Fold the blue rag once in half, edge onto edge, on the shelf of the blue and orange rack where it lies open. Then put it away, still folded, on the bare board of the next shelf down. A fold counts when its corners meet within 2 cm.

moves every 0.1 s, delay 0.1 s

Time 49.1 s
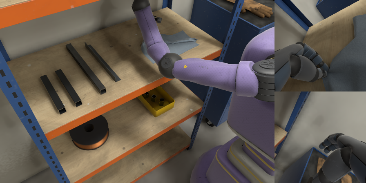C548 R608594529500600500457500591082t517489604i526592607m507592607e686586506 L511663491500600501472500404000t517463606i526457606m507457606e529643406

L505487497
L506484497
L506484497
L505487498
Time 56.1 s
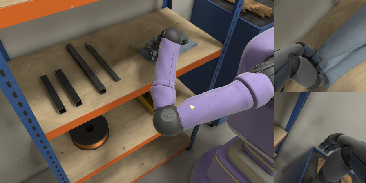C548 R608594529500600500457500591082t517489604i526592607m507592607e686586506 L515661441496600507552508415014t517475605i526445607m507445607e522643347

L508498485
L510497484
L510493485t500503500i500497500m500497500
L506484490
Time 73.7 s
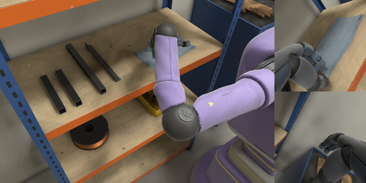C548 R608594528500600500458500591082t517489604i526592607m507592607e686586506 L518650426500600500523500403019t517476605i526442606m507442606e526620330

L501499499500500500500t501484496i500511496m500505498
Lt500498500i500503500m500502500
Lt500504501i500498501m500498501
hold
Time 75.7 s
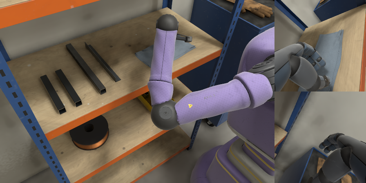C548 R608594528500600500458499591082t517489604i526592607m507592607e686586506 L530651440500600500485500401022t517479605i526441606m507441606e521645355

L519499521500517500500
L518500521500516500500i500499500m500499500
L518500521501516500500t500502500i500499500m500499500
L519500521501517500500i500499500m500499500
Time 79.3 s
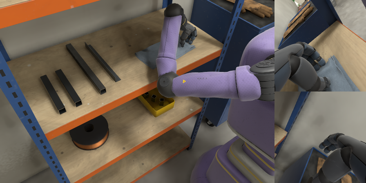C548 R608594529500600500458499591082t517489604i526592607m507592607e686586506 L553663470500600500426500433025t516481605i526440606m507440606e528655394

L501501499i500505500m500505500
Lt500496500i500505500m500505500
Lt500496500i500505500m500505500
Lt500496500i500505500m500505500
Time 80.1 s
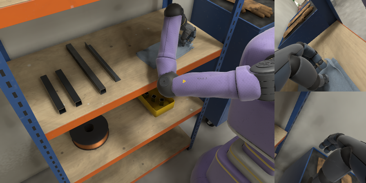C548 R608594529500600500457500591082t517489604i526592607m507592607e686586506 L553663470500600500426500433007t516475606i526453606m507453606e528655394

Lt501494500i500505500m500505500
Lt501493500i500505500m500505500
Lt501491498i500504498m500502499
Lt502478492i500513493m500508496
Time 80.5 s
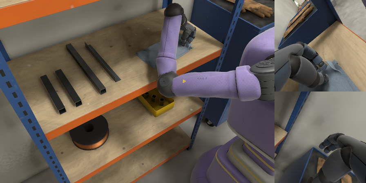C548 R608594529500600500457499591082t517489604i526592607m507592607e686586506 L553663470500600500426500433000t516473607i526457607m507457607e528655394

Lt504467485i500520488m500512494
Lt505466483i500521486m500513493
hold
hold
L500499498
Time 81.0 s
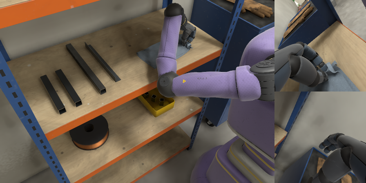C548 R608594529500600500457500591082t517489604i526592607m507592607e686586506 L553663470500600500426500433000t516471606i526459607m507459607e528655394

L498493497
L496488496
L496483495
L497482495
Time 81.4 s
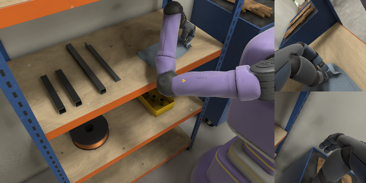C548 R608594529500600500457500591082t517489604i526592607m507592607e686586506 L552660469500600500426500433000t516471606i526459607m507459607e528653394

L497484495
L498488497
L500494498
L501498499
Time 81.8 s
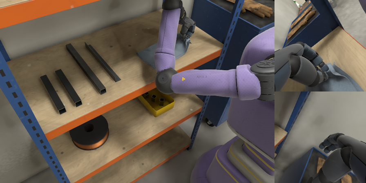C548 R608594529500600500457499591082t517489604i526592607m507592607e686586506 L551655468500600500426500432000t516471606i526459607m507459607e526650394

hold
hold
L496491495
L490483490
L485477485500499500500
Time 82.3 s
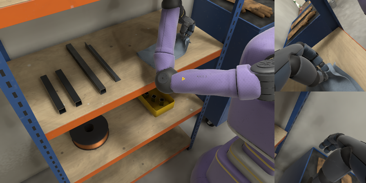C548 R608594529500600500457500591082t517489604i526592607m507592607e686586506 L549652467500600500426500433000t516471606i526459607m507459607e526650394

L482476480500497500500
L480478474500491500500
L478480469500487500500
L480485465500486500500
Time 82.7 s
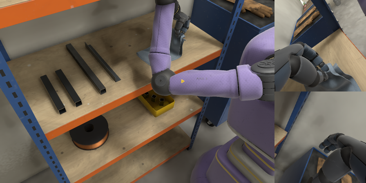C548 R608594529500600500457500591082t517489604i526592607m507592607e686586506 L541643457500600500433500426000t516471606i526459607m507459607e522645388

L484489462500487500500
L489494458500488500500
L493498456500488500500
L496500456500488500500
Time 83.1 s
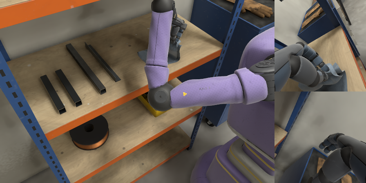C548 R608594529500600500457500591082t517489604i526592607m507592607e686586506 L534639440500600501448500414000t516471606i526459607m507459607e519643369

L497501458500490500500
L498501466500493500500
L499500476500495499500
L500500481499495499500e507489474
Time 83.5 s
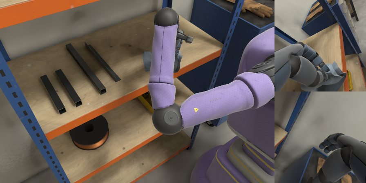C548 R608594528500600500457499591082t517489604i526592607m507592607e686586506 L533640424499600501460501408000t516470606i526459607m507459607e521638345

L500500481499495500500e507499482
L499501479500495500500e508517490
L499501474500494500500e509535498
L499502469500493500500e512539499
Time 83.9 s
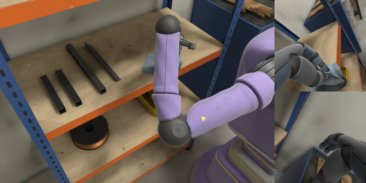C548 R608594528500600500457500591082t517489604i526592607m507592607e686586506 L532640416500600500467500406000t516470606i526459607m507459607e525638336

L498507467500492500500
L499516466499491500500e522535488
L500527470499492500500e528529478
L501538481e532522472
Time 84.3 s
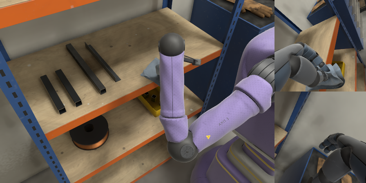C548 R608594528500600500457500590082t517489604i526592607m507592607e686586506 L531646402500600501479501402000t516470606i526459607m507459607e532656334

L502546490e532519475
L503548495e531522483
L503548497
L503548498
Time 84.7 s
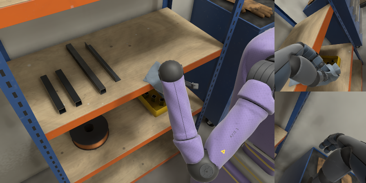C548 R608595528500600500458500591082t517489604i526592607m507592607e686586506 L532664398500600501480501402000t516470606i526459607m507459607e547667324

L503549498
L503548498
L503543498
L502533498
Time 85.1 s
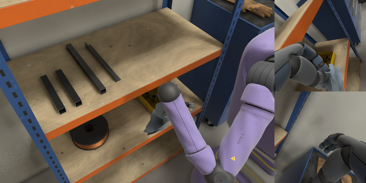C548 R608594528500600500457500591082t517489604i526592607m507592607e686586506 L532688398500600501480501402000t516470606i526459607m507459607e561676321

L502520499
L502508499
hold
hold
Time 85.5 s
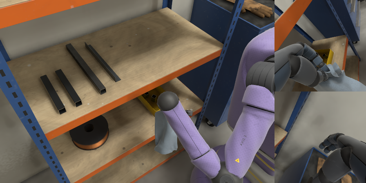C548 R608594528500600500457500591082t517489604i526592607m507592607e686586506 L533697397500600501480501402000t516470606i526459607m507459607e567678320

hold
hold
L501498500
L501497501
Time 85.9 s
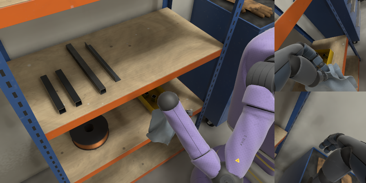C548 R608594529500600500458500591082t517489604i526592607m507592607e686586506 L533696397500600501480501402000t516470606i526459607m507459607e567678320

hold
hold
L501499499
hold
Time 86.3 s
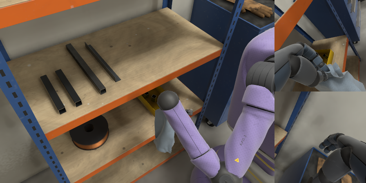C548 R608594529500600500458500591082t517489604i526592607m507592607e686586506 L533696398500600501480501402000t516470606i526459607m507459607e566678320

hold
hold
hold
hold
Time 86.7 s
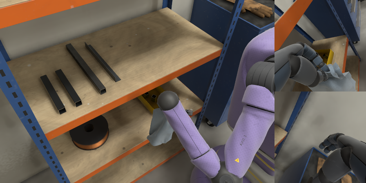C548 R608594529500600500458500591082t517489604i526592607m507592607e686586506 L533696397500600501480501402000t516470606i526459607m507459607e567678320

hold
hold
L501499500
R501504500499500500500e498505502 L500503500e496500498
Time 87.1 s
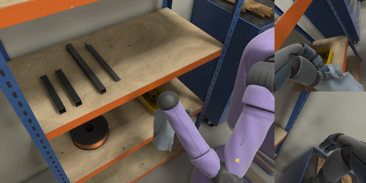C548 R608594528500600500457500591082t517489604i526592607m507592607e686586506 L533696397500600501480501402000t516470606i526459607m507459607e567678320

R501512501e498513504 L500511500499500500500e495503495
R500520502e498520507 L501518499e495508495
R500524501e498524508 L501523500e498511495
R501525500e499525509 L501524499e499513496
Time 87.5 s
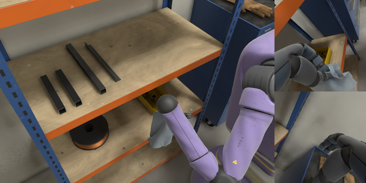C548 R607602529500600499457501590082t517489604i526592607m507592607e685591508 L532703398500600500480500402000t516470606i526459607m507459607e565680318

R502522499500500500500e499524508 L501522499e499514498
R502520499e497523508 L501519499e499515499
R501519499e497522508 L501519500e499515500
R502518500e498521507 L501518499e499515500
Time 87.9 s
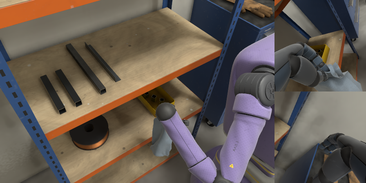C548 R607612529500600499458501591082t517489604i526592607m507592607e685602511 L532713398500600500480500402000t516470606i526459607m507459607e566686317

R502519499e498522508 L501519499e500515500
R502518499e497522508 L501519499e500515500
R502517498e497522508 L501518499e500514500
R503513498e496520507 L501514499e499513500
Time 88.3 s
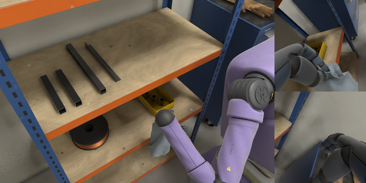C548 R608621529500600499458501591082t517489604i526592607m507592607e685611515 L532722397500600500480500402000t516470606i526459607m507459607e566693316

R503506497e497513504 L501506499e498509499
R503500497501500500500e498505502 Le498504499
L501498499500500501500
hold
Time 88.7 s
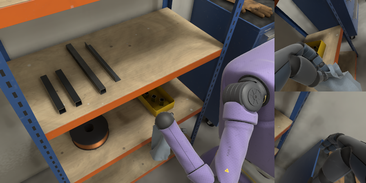C548 R608623528500600500458500591082t517489604i526592607m507592607e684617517 L532725397500600500480500402000t516470606i526459607m507459607e567697316

L501500500
hold
hold
hold
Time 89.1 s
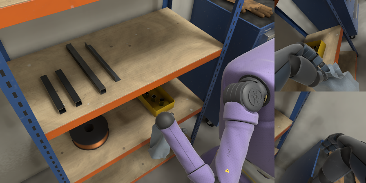C548 R608624528500600500458500591082t517489604i526592607m507592607e684616517 L533725397500600500480500402000t516470606i526459607m507459607e567696316

hold
hold
hold
hold
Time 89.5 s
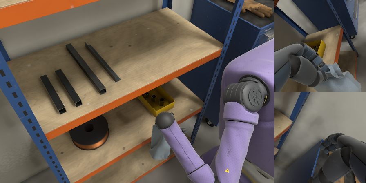C548 R608624528500600500457500591082t517489604i526592607m507592607e684616517 L533725397500600500480500402000t516470606i526459607m507459607e567696316

hold
hold
hold
hold
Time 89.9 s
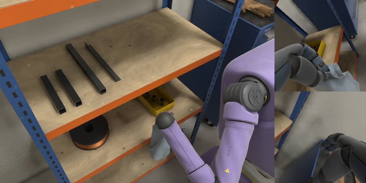C548 R608624528500600500457500591082t517489604i526592607m507592607e684616517 L533725397500600500480500402000t516470606i526459607m507459607e567696316

hold
hold
hold
hold
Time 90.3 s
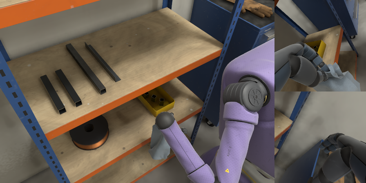C548 R608624528500600500457500591082t517489604i526592607m507592607e684616517 L533725397500600500480500402000t516470606i526459607m507459607e567696316

hold
hold
hold
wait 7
L496508497
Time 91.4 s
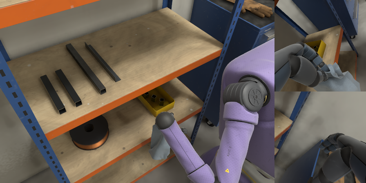C548 R608624528500600500457500591082t517489604i526592607m507592607e684616517 L533725397500600500480500402000t516470606i526459607m507459607e567696316

L491518494
L487526491
L485529491500499500500
L488524494500494499500
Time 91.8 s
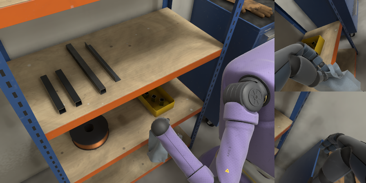C548 R608624528500600500457500591082t517489604i526592607m507592607e684616517 L528734395500600500480500402000t516470606i526459607m507459607e568698316

L492516497500488500500
L494511499500484500500
L495509500500483500500
L495509500500482501500
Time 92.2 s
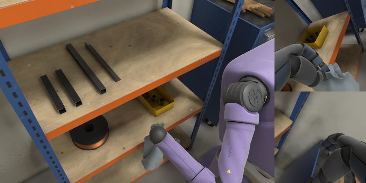C548 R608624528500600500457500591082t517489604i526592607m507592607e684616517 L524742394501600500499500400000t516470606i526459607m507459607e571701318

L495509500500482501500
L495509501500482500500
L495508502500482500500
L494508503500482500500
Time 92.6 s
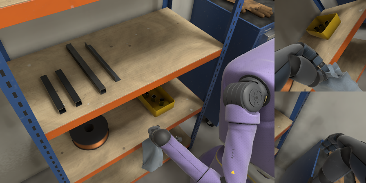C548 R608624528500600500457500591082t517489604i526592607m507592607e684616517 L521747394501600500526500403000t516470606i526459607m507459607e578705320

L493508505500483501500
L492508507502485502500
L491508510505488503500
L487507517509493505500
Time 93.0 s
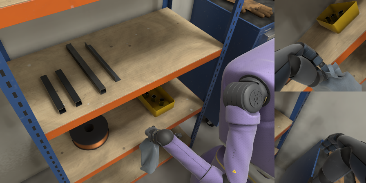C548 R608624529500600500457500591082t517489604i526592607m507592607e684616517 L517751397499600503549503413000t516470606i526459607m507459607e583711325

L483507525512497508500
L480507530514498510500
L480506533515498510500
L479505534515499510500e494515525
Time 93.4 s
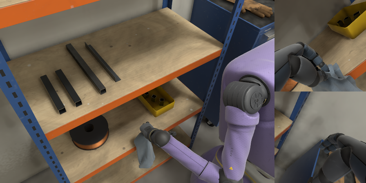C548 R608624529500600500457500591082t517489604i526592607m507592607e684616517 L509754409487597521552525418000t516470606i526459607m507459607e584717333

L479505534514499509500
L478505535510499506500
L478505536506499504500
L477504537503500502500
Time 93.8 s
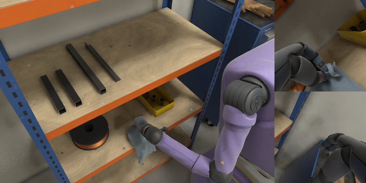C548 R608624528500600500457500591082t517489604i526592607m507592607e684616517 L500757422477590536550543425000t516470606i526459606m507459607e579723344

L477504537e475508537
L477503536e476506539
L479504536
R501498499 L478504537
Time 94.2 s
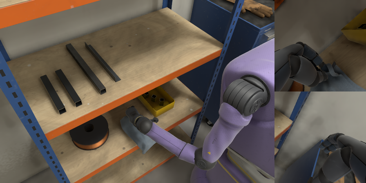C548 R608624529500600500457500591082t517489604i526592607m507592607e684616517 L488759441475589538549546426000t516470606i526459606m507459607e569726359

L478503536
L482503530
L486505525500501500500
L488506521
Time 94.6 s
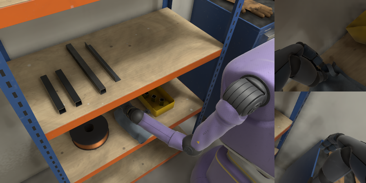C548 R608624529500600500457500591082t517489604i526592607m507592607e684616517 L479762455475589538549545426000t516470606i526459606m507459607e558725374

L489507518
L490508517
L492507514
L496503508
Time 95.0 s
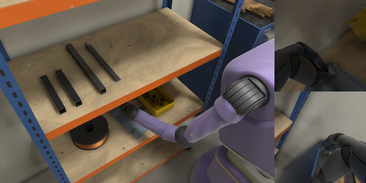C548 R608624528500600500457500591082t517489604i526592607m507592607e684616517 L474765462475589538549545426000t516470606i526459606m507459607e551722382

hold
hold
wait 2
L501498501t504468485i500520487m500511494
L501497502t503475490i500513491m500507496
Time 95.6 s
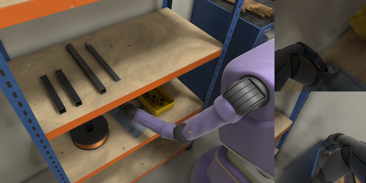C548 R608624528500600500457500591082t517489604i526592607m507592607e684616517 L472767464475589538549545426000t516470606i526459607m507459607e550720385

L500497502t501491497i500499498m500495500
L500497502t501499500i500492500m500492500
L500497502t500506500i500487500m500488500
L501497503t500508500i500488500m500488500
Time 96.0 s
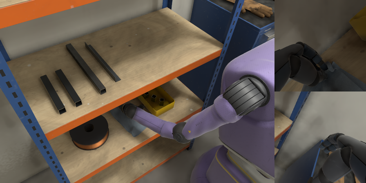C548 R608624529500600500457500591082t517489604i526592607m507592607e684616517 L472766465475589538549545426000t517468606i526452607m507452607e549720386

L501498508t500506500i500493500m500493500
L501499513t500502500i500499500m500499500
L499498516
L496496516t500502500i500499500m500499500
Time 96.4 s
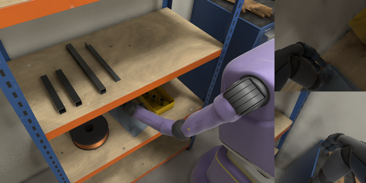C548 R608624529500600500457500591082t517489604i526592607m507592607e684616517 L472767469475589538549545426015t517475606i526444607m507444607e548719389

L496490512
L497484505t500505500i500495500m500495500
L499477495t500505500i500495500m500495500
L503475486t500505500i500495500m500495500e508508488
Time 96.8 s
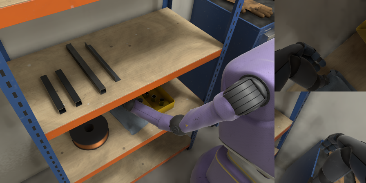C548 R608624529500600500457500591082t517489604i526592607m507592607e684616517 L470762474475589538549546426022t516478606i526441607m507441607e546717394

L509480475t500505500i500496500m500496500
L514487468t500504500i500496500m500496500
L513492470t500503500
L510495478
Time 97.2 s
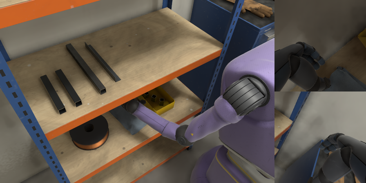C548 R608623528500600500458500591082t517489604i526592607m507592607e684616517 L474755463475589538549546426032t516484606i526436607m507436607e552722384

L506497488
hold
hold
hold
L496500508496496497500t501499500i500501500m500501500
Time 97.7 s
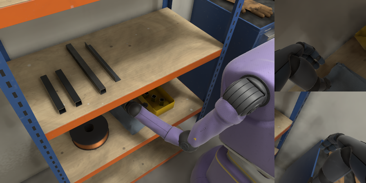C548 R608624529500600500457500591082t517489604i526592607m507592607e684616517 L476754459475589538549546426034t516485606i526435607m507435607e555724378

L492502517492493494500t501498500
L489502524490492492500t501492499i500505499m500503499
L488503525489491491500t500495500i500505500m500505500
L488503526489491490500t500499500i500502500m500501500
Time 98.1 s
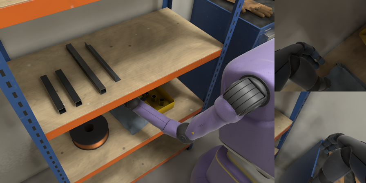C548 R608624529500600500457500591082t517489604i526592607m507592607e684616517 L473756465480594528558534426030t517482606i526436607m507436607e553722389

L488502526489491490500t500492498i500506498m500503499
L489501524489492492500t500497500i500504500m500504500
L491501520490493493500t500492498i500506498m500503499
L496500511t500501501i500502501m500502501
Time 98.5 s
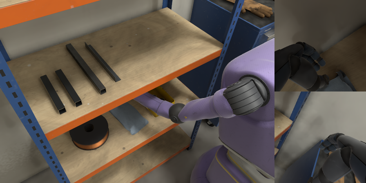C548 R608624529500600500457500591082t517489604i526592607m507592607e684616517 L468758474490599512570515431020t517476605i526441606m507441606e545710408

Lt500494499i500505499m500502500
L501498499500500500500t500504501i500499501m500498501
Lt500503501i500499501m500499501
hold
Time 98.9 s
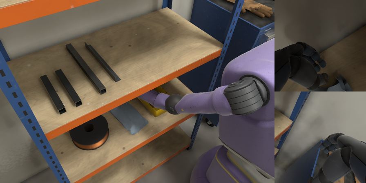C548 R608623528500600500457500591082t517489604i526592607m507592607e684616517 L466759478495600505574507433012t517473605i526444606m507444606e542705413

hold
hold
L501498498
L501498497
hold
